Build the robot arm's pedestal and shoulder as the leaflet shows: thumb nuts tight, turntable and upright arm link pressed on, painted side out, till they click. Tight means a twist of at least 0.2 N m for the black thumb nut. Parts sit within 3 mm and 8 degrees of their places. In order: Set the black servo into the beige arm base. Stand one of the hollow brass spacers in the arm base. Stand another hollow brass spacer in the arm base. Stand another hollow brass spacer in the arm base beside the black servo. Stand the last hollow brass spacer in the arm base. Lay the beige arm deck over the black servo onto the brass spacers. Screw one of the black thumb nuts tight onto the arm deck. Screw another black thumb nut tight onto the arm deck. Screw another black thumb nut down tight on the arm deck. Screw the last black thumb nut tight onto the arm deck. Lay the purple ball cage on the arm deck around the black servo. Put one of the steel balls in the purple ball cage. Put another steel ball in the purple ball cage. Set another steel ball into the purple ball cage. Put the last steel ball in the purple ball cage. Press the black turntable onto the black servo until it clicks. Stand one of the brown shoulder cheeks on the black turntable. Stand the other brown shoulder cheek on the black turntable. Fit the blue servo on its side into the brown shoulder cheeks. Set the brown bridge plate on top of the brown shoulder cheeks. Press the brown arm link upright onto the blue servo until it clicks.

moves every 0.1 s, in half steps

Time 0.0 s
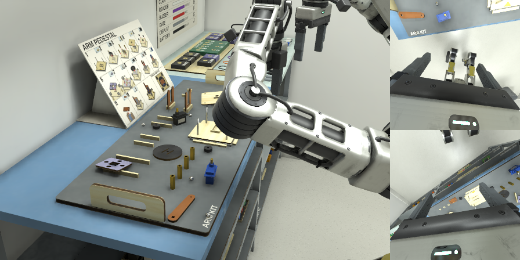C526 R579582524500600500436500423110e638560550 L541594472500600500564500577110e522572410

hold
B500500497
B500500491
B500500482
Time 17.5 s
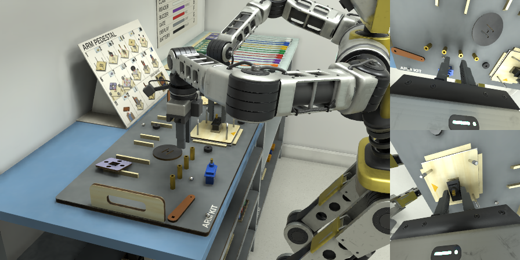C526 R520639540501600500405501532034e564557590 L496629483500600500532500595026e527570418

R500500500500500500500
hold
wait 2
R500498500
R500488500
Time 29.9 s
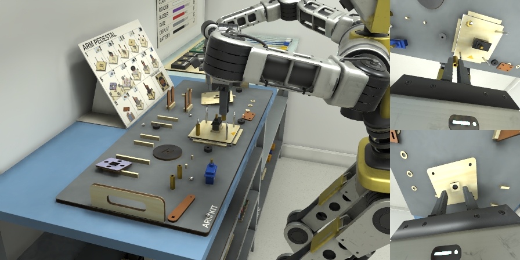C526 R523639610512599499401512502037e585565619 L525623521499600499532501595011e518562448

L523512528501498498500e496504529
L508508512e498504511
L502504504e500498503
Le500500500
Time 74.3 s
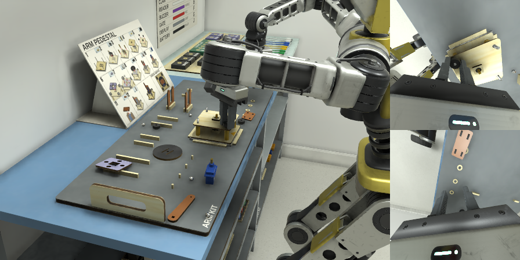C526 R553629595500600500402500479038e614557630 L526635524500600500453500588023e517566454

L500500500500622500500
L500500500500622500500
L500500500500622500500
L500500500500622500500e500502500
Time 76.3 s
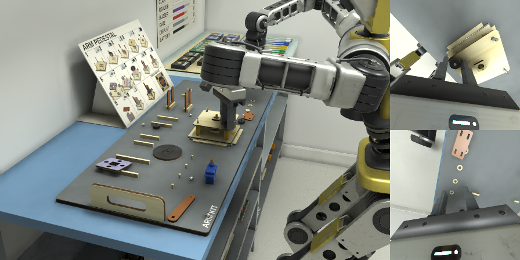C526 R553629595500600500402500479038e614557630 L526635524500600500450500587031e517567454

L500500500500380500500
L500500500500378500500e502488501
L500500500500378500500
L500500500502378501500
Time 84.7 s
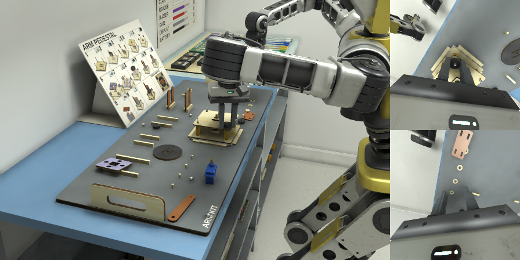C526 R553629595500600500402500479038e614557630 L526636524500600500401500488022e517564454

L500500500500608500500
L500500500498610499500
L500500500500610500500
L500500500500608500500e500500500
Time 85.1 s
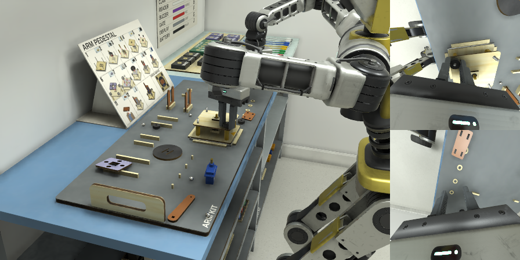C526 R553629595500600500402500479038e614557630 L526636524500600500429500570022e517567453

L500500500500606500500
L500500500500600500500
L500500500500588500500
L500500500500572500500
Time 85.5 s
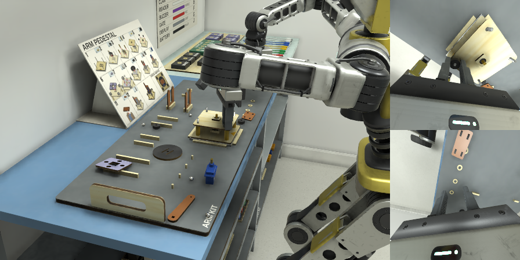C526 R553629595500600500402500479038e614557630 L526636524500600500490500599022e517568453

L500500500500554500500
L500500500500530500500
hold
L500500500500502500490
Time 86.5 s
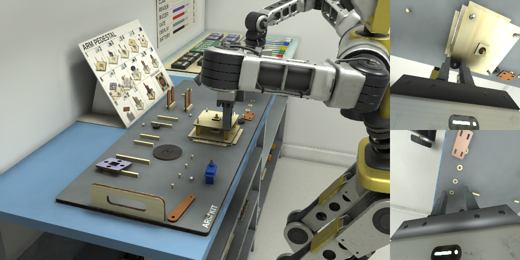C526 R553629595500600500402500479038e614557630 L526636524500600500528500596022e516569453

L500500500500544500500
L500500500500528500500
hold
hold
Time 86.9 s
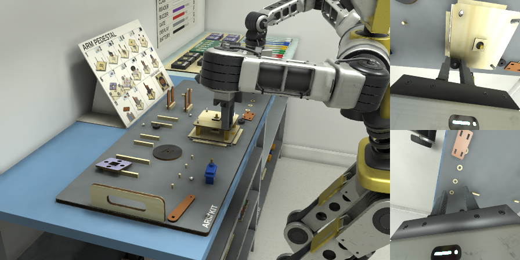C526 R553629595500600500402500479038e614557630 L526636524500600500543500590022e516569453

L500500500500536500500e500496503
L500500500500572500500
R496500489500496500500 L500500500500592500500
R494502476500488500500 L500500500500594500500
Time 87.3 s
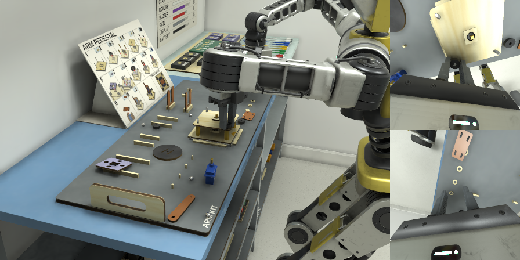C526 R553629593500600500403500477038e613557630 L526636524500600500581500559022e516570453

R487502463500468500500 L500500500500586500500
R484504454500446500500 L500500500500570500500
R482506447500428500500 L500500500500542500490
R482508445500420500500e452494479 L500500500500518500512
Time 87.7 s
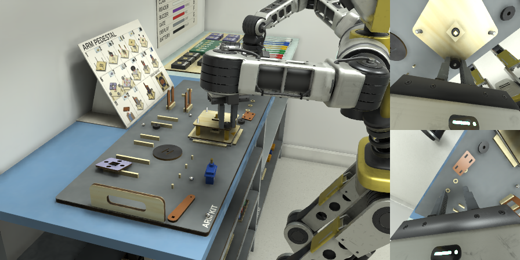C526 R549630583500600500421500439038e605556627 L526636524500600500597500523036e516571453

R480510443500416500500e450496475 Le499492502
R482512445500414500500e450500475
R482514445498414499500e448504474
R482516445498414499500e448510474 L500498500
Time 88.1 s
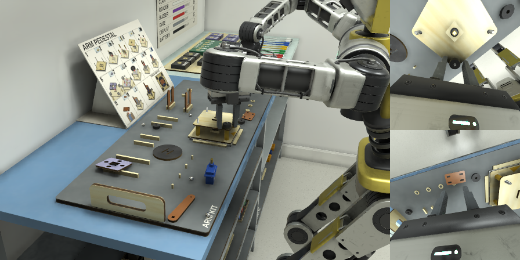C526 R546632573500600500465500406038e594556622 L526636524500600500598500522036e516570453

R482520445499414502500e451512474 L500488500
R484524449499416502500e456516475 L498476499500498500500
R485526456500424500500e457514471 L490470496500494500500
R487528463500434500500 L477474493501488498500
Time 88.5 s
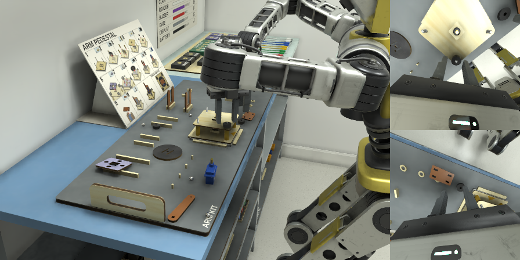C526 R542637562500600500524500403038e583559616 L525632523500600500597500523036e517568452

R491526471500456500500 L459478489505470497500
R494522482500478500500 L448482487510448495500
R497514492499492502500 L440486487512432492500
L438490486515424489500
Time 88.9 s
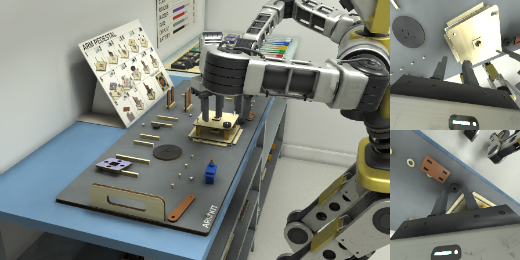C526 R541642557500600500545500411038e579561613 L513627520503600508579492560036e517568445

R502500501500500500500 L437492485515422486500
L435494483512422484500
L435496486510422482500e505504476
L435496486510422479500e506504478
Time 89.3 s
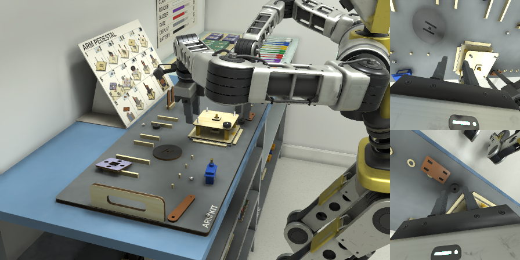C526 R541642557500600500545500411038e579561613 L500626517507598520531478592036e518570438

L437496485511422478500e503506484
L435498483508424475504
L434498485508424472500
L435500486508424470500
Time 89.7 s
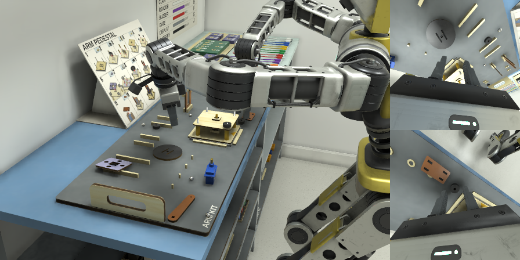C526 R541642557500600500545500411038e579561613 L486625514511594532472472592040e519572436

L435500486508426470497
L435500486506428468500
L437502488504428464500
L437504488504430461500
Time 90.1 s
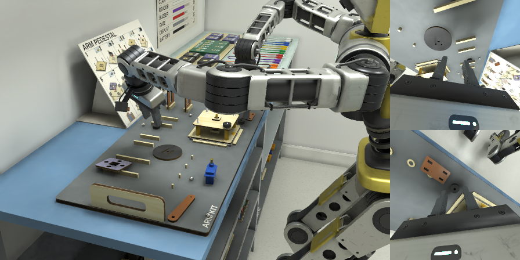C526 R541642557500600500545500411038e579561613 L472626511515589543423483561037e518575439

L438506489504438464500
L441506492503448469500
L454508495501466480500
L467510498501482490500
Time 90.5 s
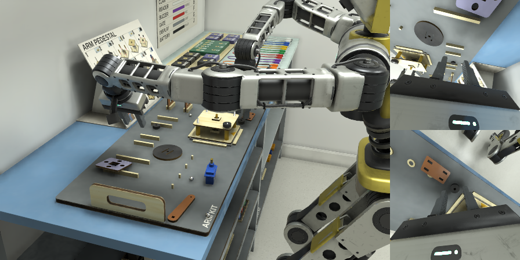C526 R541642557500600500545500411038e579561613 L461627509517585550406500533037e516578448

L483508498
hold
hold
hold
R500512500
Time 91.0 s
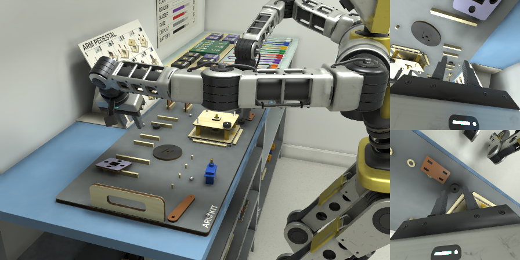C526 R541642557500600500545500411038e579561613 L460628509517585550405500531037e516579451

R499526502
R499532502
R500528500
R500518500
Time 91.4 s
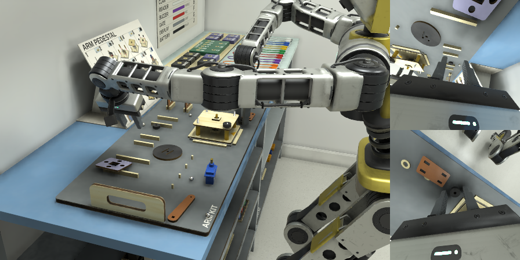C526 R541648558500600500545500411038e578565613 L460628509517585550405500531037e516579451

hold
R500500500
R500500500500500500473
hold
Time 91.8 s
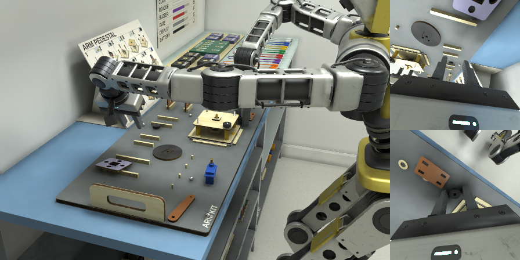C526 R541648558500600500545500411024e578565613 L460628509517585550405500531037e516579451

hold
hold
R500496500
R498482499
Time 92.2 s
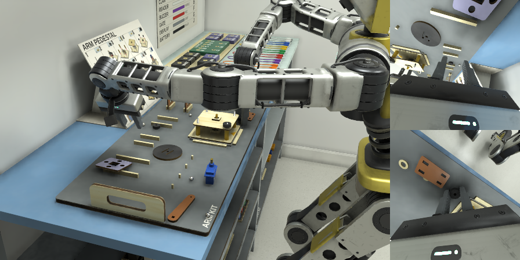C526 R541648558500600500545500411024e578565613 L460628509517585550405500531037e516579451

R497464495
R490434481
R481412467
R472416452e480456462
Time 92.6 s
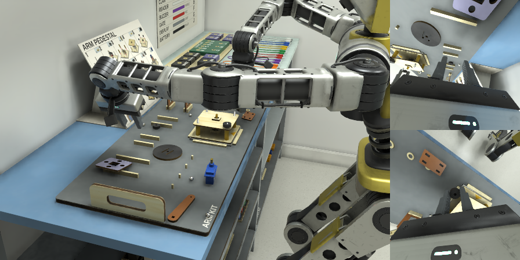C526 R538633553500600500545500411024e578559611 L460628509517585550405500531037e516579451

R471440448e473468455
R477476459e476486463
R485506474
R494512489
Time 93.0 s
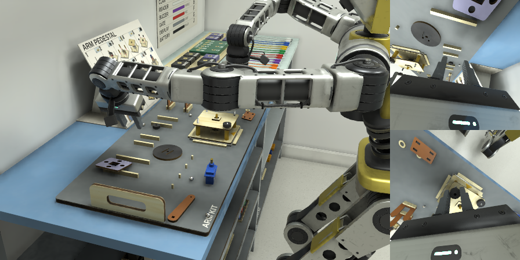C526 R534629545500600500545500411024e573555603 L460628509517585550405500531037e516579451

hold
hold
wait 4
R500508500
R500516500
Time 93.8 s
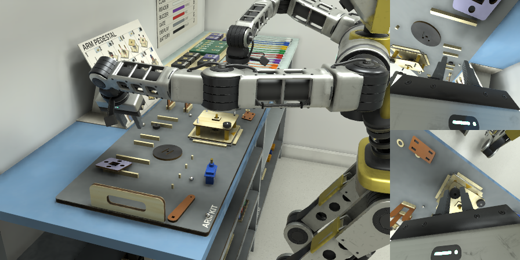C526 R534630545500600500545500411024e572556603 L460628509517585550405500531037e516579451

R500518500
R500512500
hold
R500502500
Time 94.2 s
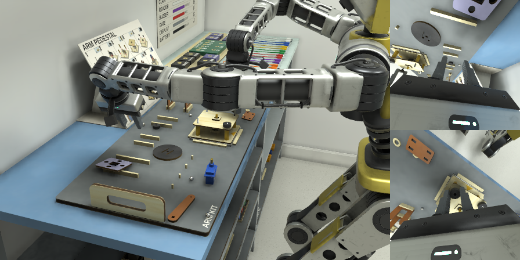C526 R534633545500600500545500411024e572557603 L460628509517585550405500531037e516579451

hold
hold
R500508500
R500514500500506500500
R500512500500528500500
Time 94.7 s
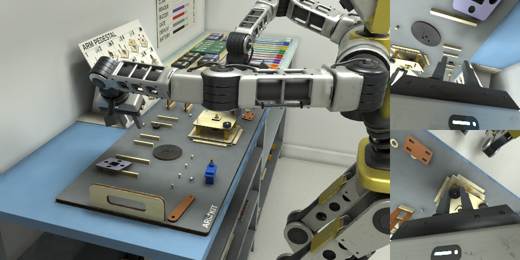C526 R534634545500600500541500409024e571558603 L460628509517585550405500531037e516579451

R500504500500556500500
R500500500500584500500
R500502500500604500500e501482493
R500502500500612500500
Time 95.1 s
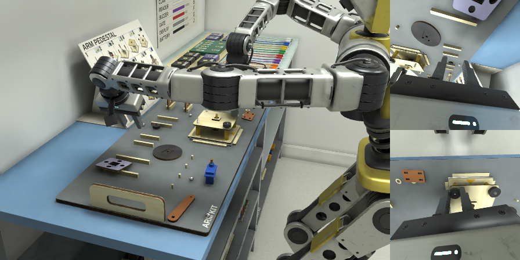C526 R534635545500600500478500402024e571556602 L460628509517585550405500531037e516579451

R500502500500612500500
R500502500500612500500e502480491
R500502500500614500500
R500502500500614500500
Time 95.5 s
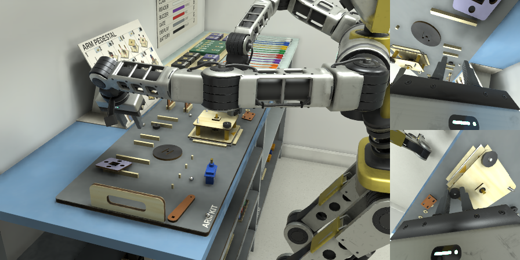C526 R534635545500600500413500450024e572552600 L460628509517585550405500531037e516579451

R500502500500614500500e503476487
R500502500500612500500
R500502500500612500500
R500502500500614500500e503474481
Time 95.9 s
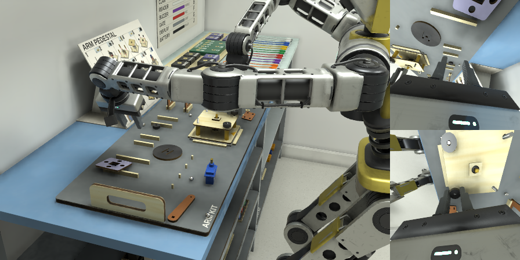C526 R534635545500600500405500530024e572548597 L460628509517585550405500531037e516579451

R500502500500614500500
R500502500500614500500
R500502500500612500500
R500502500500612500500e504468471
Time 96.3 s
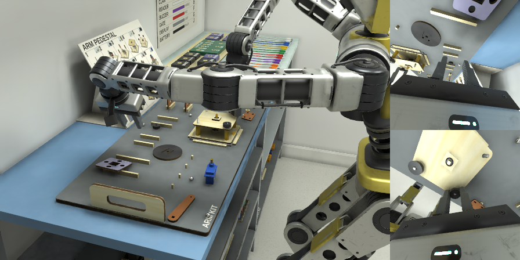C526 R534635545500600500458500591024e573542593 L460628509517585550405500531037e516579451

R500502500500614500500
R500502500500614500500e502478476
R500502500500612500500e503488484
R500502500500612500500e500498494
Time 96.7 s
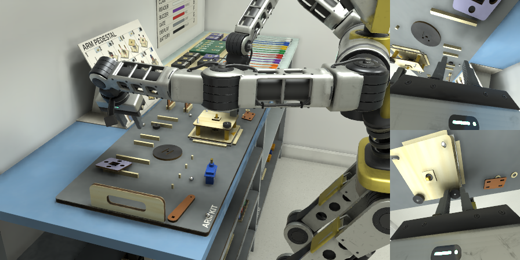C526 R534635545500600500539500592024e574537587 L460628509517585550405500531037e516579451

R500502500500614500500e499502502
R500502500500614500500e497502500
R500502500500612500500e498502499
R500502500500612500500
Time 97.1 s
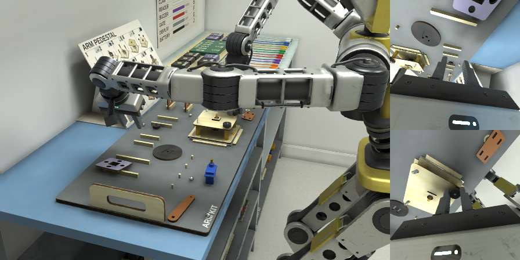C526 R534635545500600500594500533024e573537587 L460628509517585550405500531037e516579451

R500502500500610500500
R500502500500596500500
R500502500500570500514
R500502500500512500507
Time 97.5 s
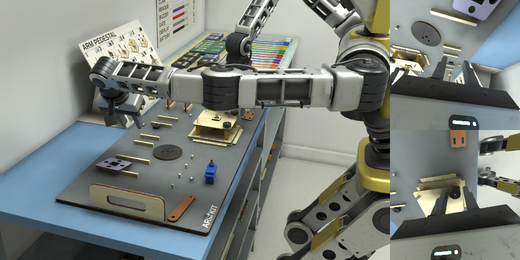C526 R534635545500600500597500475038e574533582 L460628509517585550405500531037e516579451

R500500500500454500500
R500498500500412500500
R500500500500388500500
R500500500500380500500
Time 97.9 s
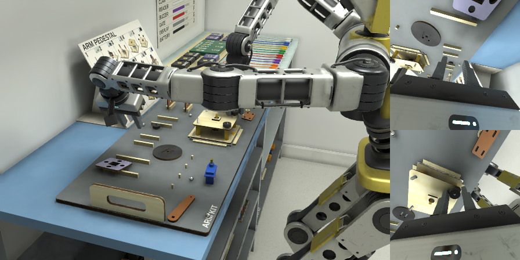C526 R534635545500600500592500540031e573537587 L460628509517585550405500531037e516579451

R500500500500380500500
R500500500500380500500
R500500500500378500500
R498500499500378500500
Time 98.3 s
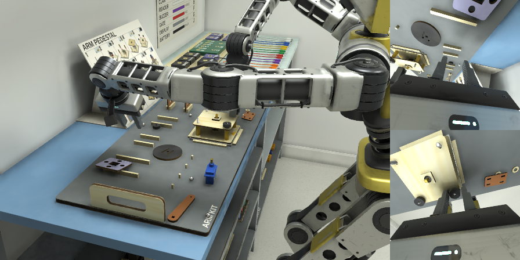C526 R534635545500600500527500596031e572544594 L460628509517585550405500531037e516579451

R497500500500378500500
R499500502500378500500e498524517
R500500500500380500500
R501500498500380500500
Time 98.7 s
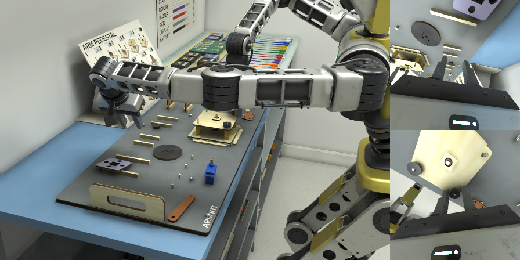C526 R534635545500600500442500581031e572550598 L460628509517585550405500531037e516579451

R500500500500378500500
R500500500500378500500e498518511
R500500500500378500500
R500500500500378500500
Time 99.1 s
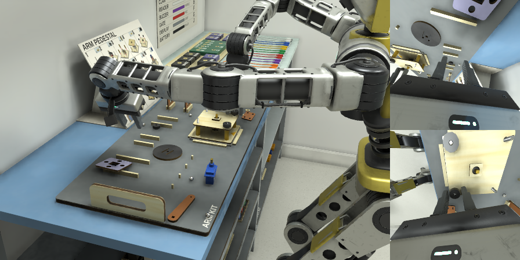C526 R534635545500600500400500505031e571554601 L460628509517585550405500531037e516579451

R500502500500380500500
R500500500500380500500e499516507
R500500500501378498500
R500500500501378498500
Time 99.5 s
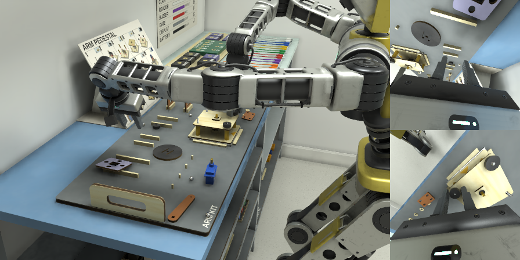C526 R534635545500600500433500426031e571558603 L460628509517585550405500531037e516579451

R500500500500378500500e500514506
R500500500500378500500
R500500500500380500500
R500500500500380500500
